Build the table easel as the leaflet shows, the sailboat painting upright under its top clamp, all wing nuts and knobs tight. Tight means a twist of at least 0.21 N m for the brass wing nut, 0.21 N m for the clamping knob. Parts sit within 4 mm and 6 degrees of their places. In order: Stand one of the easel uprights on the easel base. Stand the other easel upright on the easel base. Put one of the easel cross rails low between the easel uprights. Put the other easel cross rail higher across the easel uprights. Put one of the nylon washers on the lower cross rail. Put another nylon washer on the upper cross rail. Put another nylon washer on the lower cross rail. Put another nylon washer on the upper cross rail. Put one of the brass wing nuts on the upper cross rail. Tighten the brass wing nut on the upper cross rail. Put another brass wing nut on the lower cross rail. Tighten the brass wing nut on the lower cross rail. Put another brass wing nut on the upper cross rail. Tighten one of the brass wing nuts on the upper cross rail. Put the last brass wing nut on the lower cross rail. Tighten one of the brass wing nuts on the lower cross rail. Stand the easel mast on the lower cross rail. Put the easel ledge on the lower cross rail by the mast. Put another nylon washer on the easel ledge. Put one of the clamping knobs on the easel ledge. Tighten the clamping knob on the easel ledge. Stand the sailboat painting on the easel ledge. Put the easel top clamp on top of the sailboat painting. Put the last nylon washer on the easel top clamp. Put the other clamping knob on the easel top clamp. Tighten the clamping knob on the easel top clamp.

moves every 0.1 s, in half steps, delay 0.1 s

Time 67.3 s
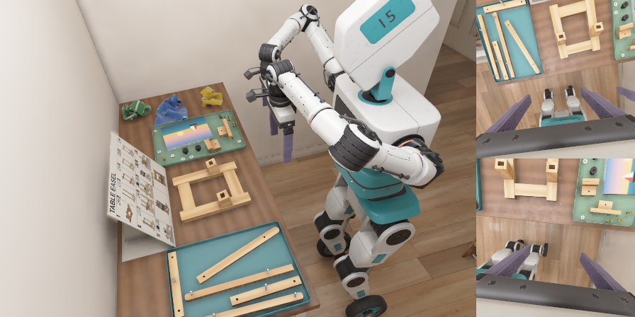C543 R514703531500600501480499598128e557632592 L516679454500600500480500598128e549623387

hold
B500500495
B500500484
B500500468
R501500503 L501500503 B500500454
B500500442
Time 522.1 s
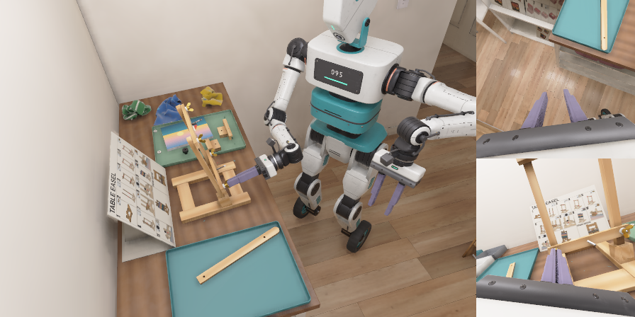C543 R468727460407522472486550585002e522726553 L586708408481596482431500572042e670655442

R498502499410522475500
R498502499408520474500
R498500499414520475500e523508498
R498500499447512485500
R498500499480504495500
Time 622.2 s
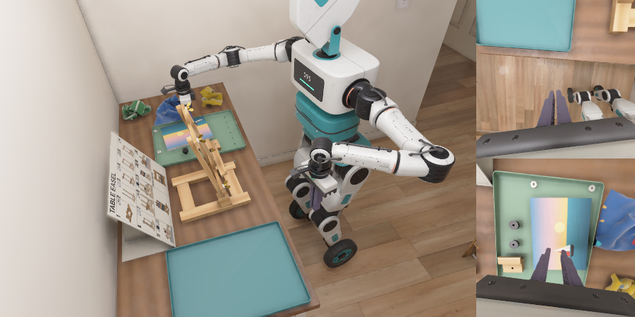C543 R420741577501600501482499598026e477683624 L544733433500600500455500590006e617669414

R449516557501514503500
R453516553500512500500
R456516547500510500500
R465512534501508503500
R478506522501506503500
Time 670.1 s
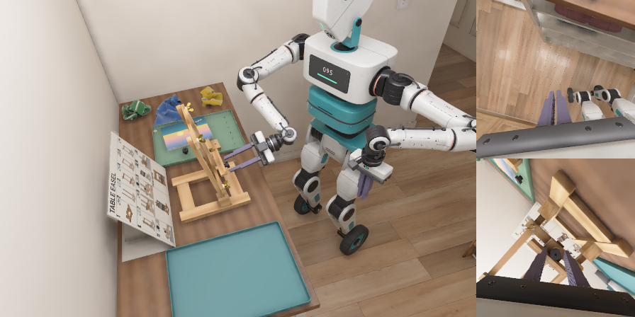C543 R467725485407522471537564432042e494676560 L587733441500600500437500578006e662669438

R500500500598478527500
R500500500596478526500
R500500500596478526500
R500500500579482522500
R500500500540490509500
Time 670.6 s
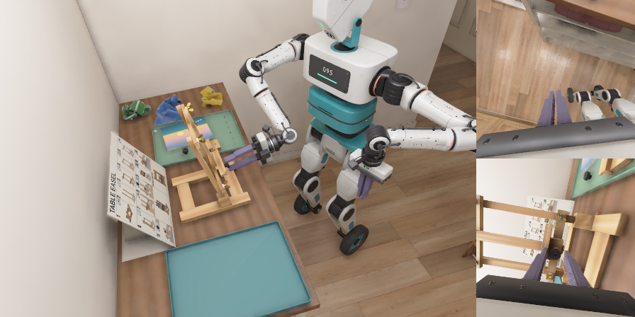C543 R467726484407522472517597519042e499664553 L587733441500600500437500578006e662669438

R500500500511498501500
hold
R501500498500500500497
hold
hold
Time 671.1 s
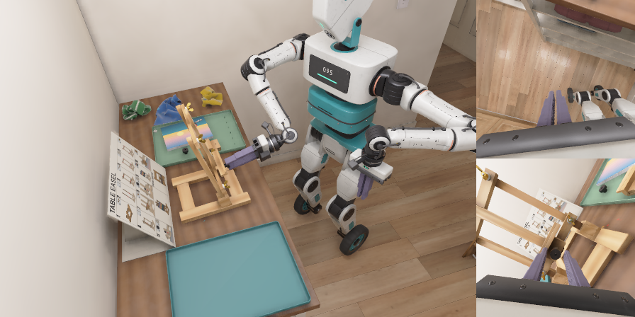C543 R467726484407523472512592537042e500661552 L587733441500600500437500578006e662669438

hold
hold
R500500500500500500497
hold
R500500500500500500497
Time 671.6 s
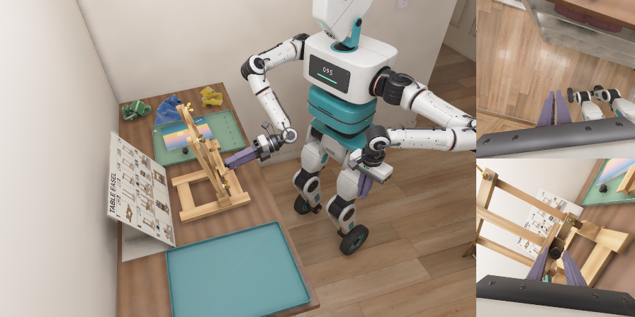C543 R467726484407523472512592537036e500661552 L587733441500600500437500578006e662669438

hold
R500500500500500500497
hold
R500500500500500500497
hold
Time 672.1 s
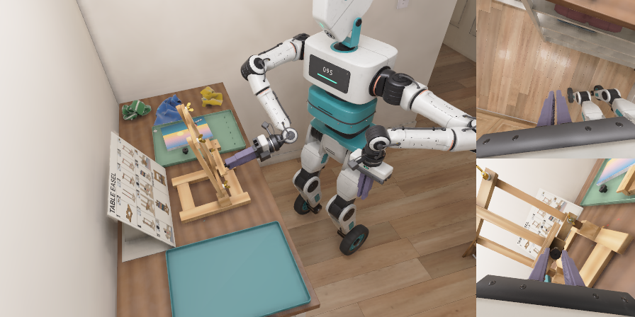C543 R467726484407523472512592537027e500661552 L587733441500600500437500578006e662669438

R500500500500500500497
hold
R500500500500500500497
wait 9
R500500500459510488500
R500500500418520476500
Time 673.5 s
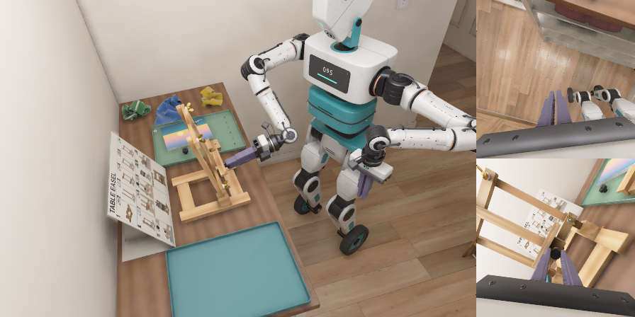C543 R467726484407523472513593533025e500661552 L587733441500600500437500578006e662669438

R500500500402524473500
R500500500402522473500
R500500500402522473500e484542523
R503500499403522471500
R503500499404522472500
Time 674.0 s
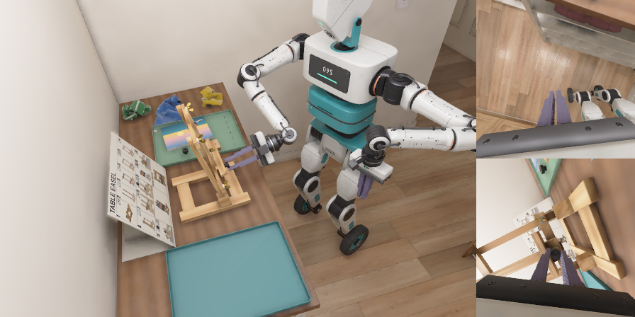C543 R467725484407523471536575444025e495673558 L587733441500600500437500578006e662669438

R503500499404522474500
R500500500402524473500
R500498500403522471500
R500498500403522471500
R503498499404524474500
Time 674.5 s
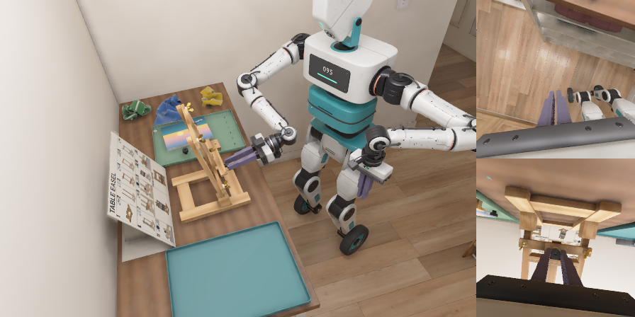C543 R467725485407523470528490405025e493687565 L587733441500600500437500578006e662668438

R503498499404524474500e511548514
R501498498402522473500
R500500500402522473500
R500500500404522474500
R500500500404524474500e521546513
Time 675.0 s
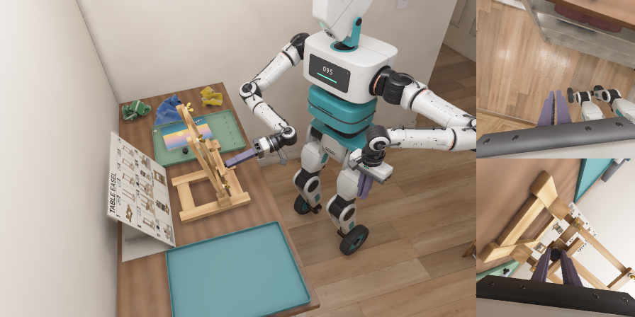C543 R467726485407522471496414450025e495701570 L587733441500600500437500578006e662668438

R500498500402524473500
R500498500402522473500
R498498499404522474500
R498498499404522474500e527538509
R498498499402522473500
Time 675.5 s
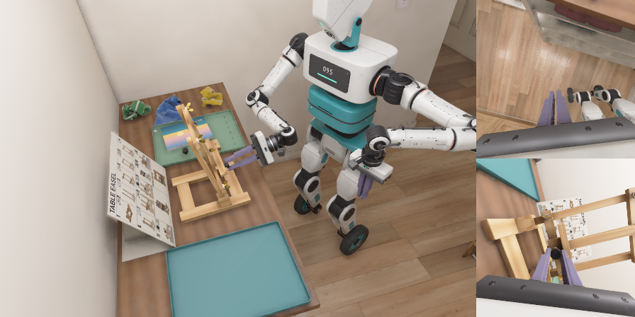C543 R467726485406521472468414540025e502714574 L587733442500600500437500578006e662668438

R499498502402524473500
R499498502402524473500e535536506
R499498502404522474500
R499498502404522474500
R499498502402524473500e538528501
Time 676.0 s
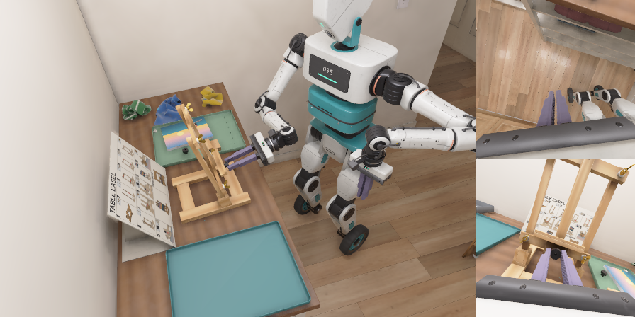C543 R467726485407522472469490595025e511724576 L587733441500600500437500578006e662668438

R499498502402524473500
R499498502404522474500
R499498502404522472500e541522498
R500498500403524471500
R502498501408522474500e538518495
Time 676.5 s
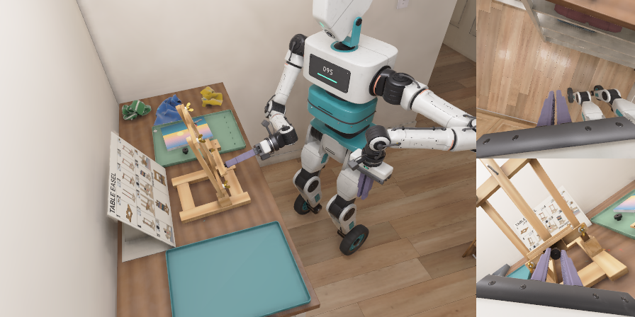C543 R467726484407523472499575566025e523732576 L587733441500600500437500578006e662668438

R502498501443514485500
hold
hold
R502498501499500502500
hold
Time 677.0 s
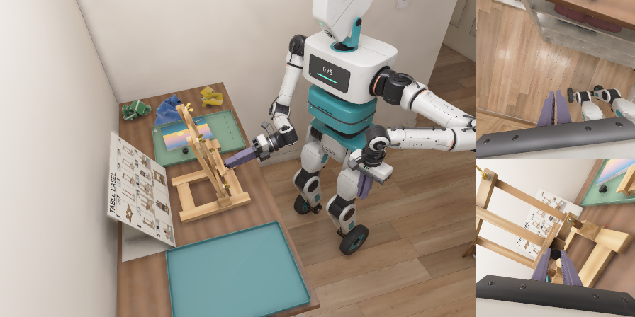C543 R467726484407523472512592537025e528734575 L587733441500600500437500578006e662668438

hold
hold
R500498500500500500497
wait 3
R502498501500500500518
hold
hold
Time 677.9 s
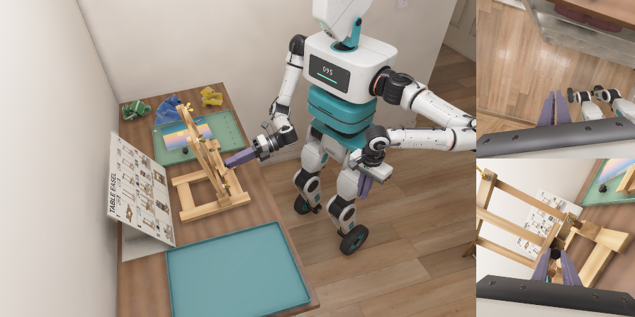C543 R467726484407523472512592536025e528734575 L587733441500600500437500578006e662668438

hold
R501502498505498503500
R500502500537492512500
R499502502572484521500e467486503
R500502500592478526500
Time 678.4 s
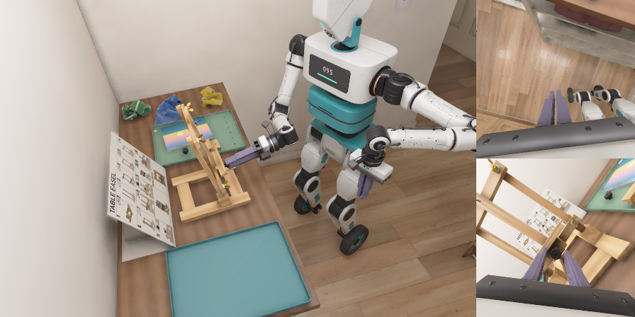C543 R467726484407522472504584553043e527734576 L587733441500600500437500578006e662668438

R498500499596478526500
R500500500596478526500e456474498
R501500498596478526500
R500500500596478526500
R500502500595478525500e461468498
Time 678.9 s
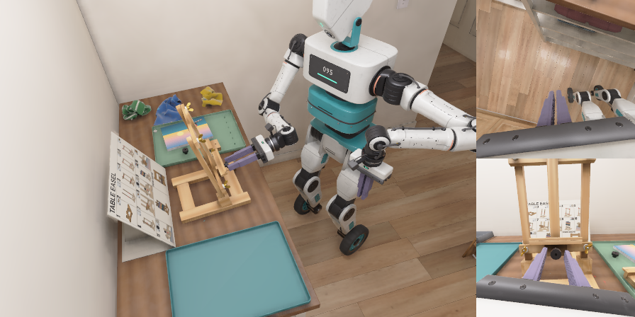C543 R467726485406522472474508596043e516728576 L587733441500600500437500578006e662669438

R500500500595478525500
R498500499596478528500
R499500497596478526500e463462493
R501500498596478526500
R500500500595478525500
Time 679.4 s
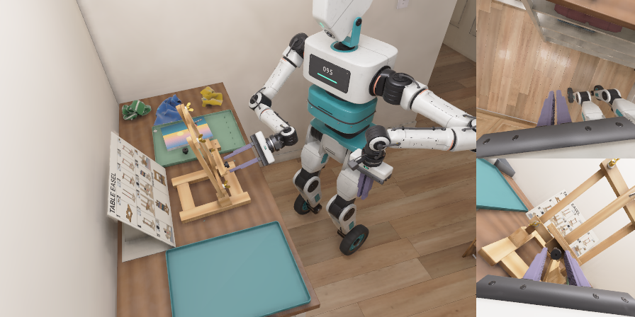C543 R467726485406521472466425556043e506719574 L587733441500600500437500578006e662668438

R500500500595478525500e469456491
R500498500596478528500
R500498500596478528500
R500500500595478525500
R500500500595478525500e479448485
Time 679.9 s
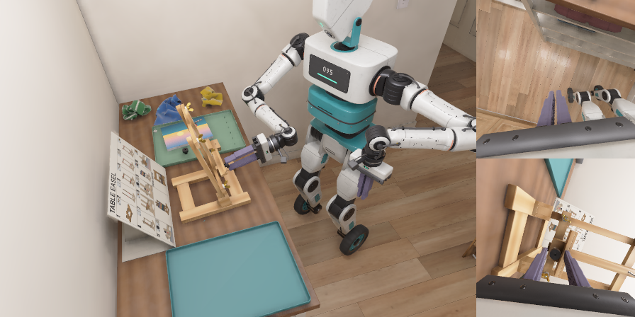C543 R467725485407521471489406469043e498707572 L587733441500600500437500578006e662669438

R500500500596478526500
R501500498596478526500
R501500498595478525500
R500500500594478527500
R500500500595478525500e493444479
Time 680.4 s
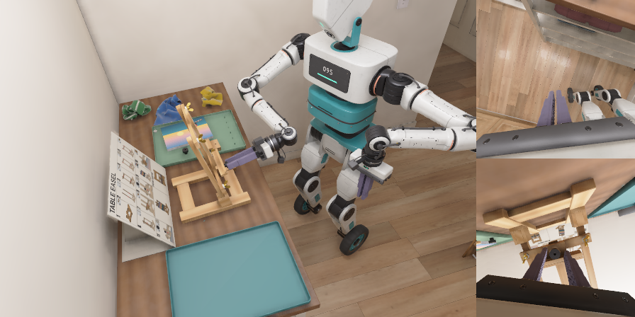C543 R467725485407522471521467408043e493694567 L587733441500600500437500578006e662668438

R500500500596478526500
R498500499596478526500
R498502499595478525500
R500500500595478525500
R500500500595478525500
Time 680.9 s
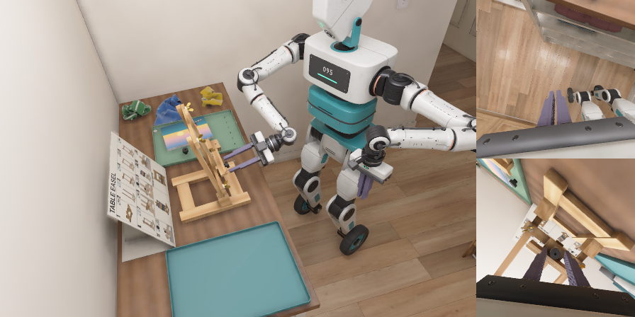C543 R466725484407522471537557426043e493679561 L587733441500600500437500578006e662669438

R500500500596478526500
R500500500596478526500
R500500500595478525500
R502500501590478525500
R502500501559486516500
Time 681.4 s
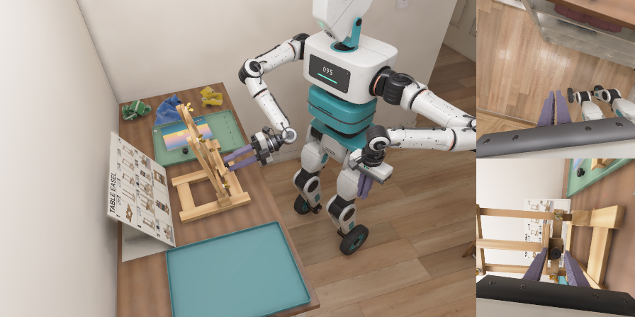C543 R467726484407522472521597508043e497666555 L587733441500600500437500578006e662669438

R500500500522496505500
hold
R500500500500500500497
hold
R500500500
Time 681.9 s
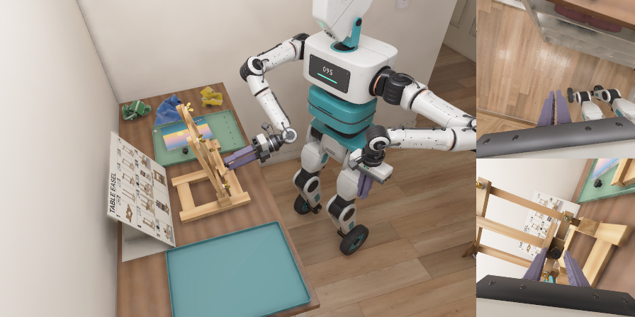C543 R467726484407523472515595527041e499663553 L587733441500600500437500578006e662669438

R500500500498500499497
hold
R500500500500500500497
hold
R500500500500500500497
